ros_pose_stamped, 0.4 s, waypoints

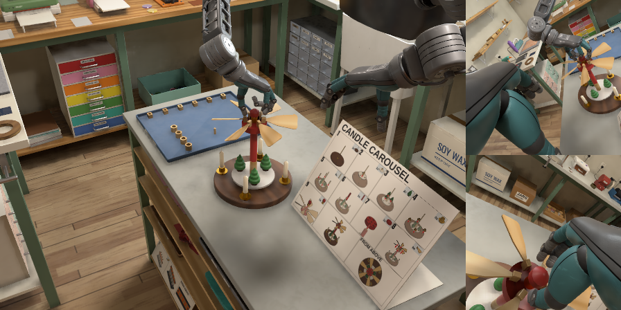R 410 -45 270, 0 1 -100, -96 27 1, 42, tips 15 18 124, 24 76 125, 6 75 125, -10 40 66. L 400 344 460, 7 -16 -98, -40 90 -17, 96, tips 15 12 123, 21 -106 124, 4 -106 125, -13 -107 122. Base. Camera 1013 968 956, -38 -72 -58, -88 47 -1
right_pose: {position: {x: 0.4103, y: -0.0452, z: 0.2704}, orientation: {x: -0.603, y: 0.798, z: 0.005, w: 0.002}}
right_gripper: {position: 0.0422}
right_thumb: {thumb_x: 0.0148, thumb_y: 0.0182, thumb_z: 0.1244}
right_index: {index_x: 0.0240, index_y: 0.0756, index_z: 0.1255}
right_middle: {middle_x: 0.0060, middle_y: 0.0752, middle_z: 0.1248}
right_ring: {ring_x: -0.0099, ring_y: 0.0399, ring_z: 0.0662}
left_pose: {position: {x: 0.4002, y: 0.3440, z: 0.4601}, orientation: {x: -0.206, y: 0.975, z: -0.085, w: 0.019}}
left_gripper: {position: 0.0960}
left_thumb: {thumb_x: 0.0151, thumb_y: 0.0120, thumb_z: 0.1231}
left_index: {index_x: 0.0211, index_y: -0.1057, index_z: 0.1242}
left_middle: {middle_x: 0.0040, middle_y: -0.1062, middle_z: 0.1253}
left_ring: {ring_x: -0.0125, ring_y: -0.1069, ring_z: 0.1215}
base: {forward: 0.0000, left: 0.0000, turn_left: 0.000}

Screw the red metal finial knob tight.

right_pose: {position: {x: 0.4103, y: -0.0459, z: 0.2708}, orientation: {x: -0.879, y: 0.477, z: -0.002, w: 0.000}}
right_gripper: {position: 0.0426}
right_thumb: {thumb_x: 0.0153, thumb_y: 0.0174, thumb_z: 0.1243}
right_index: {index_x: 0.0239, index_y: 0.0747, index_z: 0.1256}
right_ring: {ring_x: -0.0099, ring_y: 0.0399, ring_z: 0.0663}
left_pose: {position: {x: 0.4002, y: 0.3438, z: 0.4607}, orientation: {x: -0.208, y: 0.974, z: -0.084, w: 0.018}}
base: {forward: -0.0005, left: 0.0000, turn_left: 0.000}
